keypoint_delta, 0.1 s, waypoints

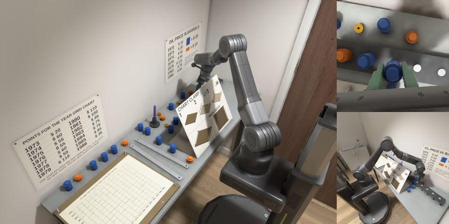R 207 925 1418, -24 97 10, 37 0 93, 33. Base. Camera 1011, 0 62 78, 100 -1 0

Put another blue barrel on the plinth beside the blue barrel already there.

R500500501503500508496500490 B500500500
